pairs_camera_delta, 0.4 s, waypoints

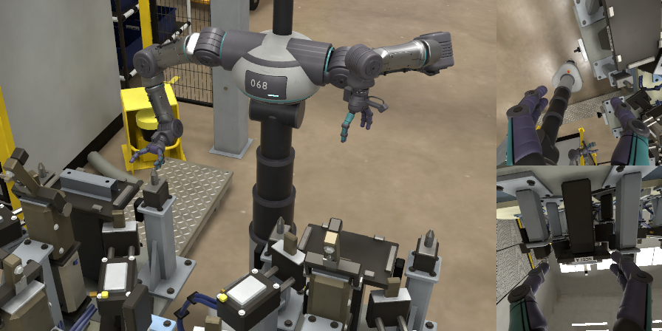R -303 -8 1840, -35 61 -71, 93 18 -31, 68, tips 0 -40 96, 8 39 97, -8 39 97. L 242 -78 1430, -1 82 58, -70 41 -59, 70, tips 0 41 96, 8 -40 97, -8 -40 97. Camera 1931, 1 -82 -57

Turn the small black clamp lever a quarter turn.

R: position x=+5 y=+84 z=+59 rotation rx=-4.4 ry=-3.2 rz=+2.2 grip=+1 thumb thumb_x=+0 thumb_y=+0 thumb_z=+0 index index_x=+0 index_y=+0 index_z=+0 middle middle_x=+0 middle_y=+0 middle_z=+0 | L: position x=-1 y=+84 z=+58 grip=+1 thumb thumb_x=+0 thumb_y=+0 thumb_z=+0 index index_x=+0 index_y=+0 index_z=+0 middle middle_x=+0 middle_y=+0 middle_z=+0
